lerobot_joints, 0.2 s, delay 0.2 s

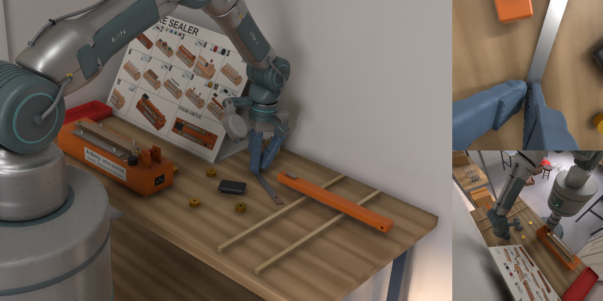R joints -8 64 76 2 43 -63, 669 98 16, -5 2 -100, -94 35 5, 4. Torso joints 255. Base. Camera -418 -1043 895, 58 67 -47, 77 -64 4
{"j1.pos": -8.1, "j2.pos": 63.6, "j3.pos": 76.1, "j4.pos": 2.1, "j5.pos": 42.6, "j6.pos": -62.9, "grip.pos": 5, "t1.pos": 255.0, "forward.pos": 0.0, "left.pos": 0.0, "turn_left.pos": 0.0}

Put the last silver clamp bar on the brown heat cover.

{"j1.pos": -7.1, "j2.pos": 65.4, "j3.pos": 72.3, "j4.pos": 2.4, "j5.pos": 44.5, "j6.pos": -57.0, "grip.pos": 8, "t1.pos": 254.9, "forward.pos": 0.0, "left.pos": 0.1, "turn_left.pos": 0.0}
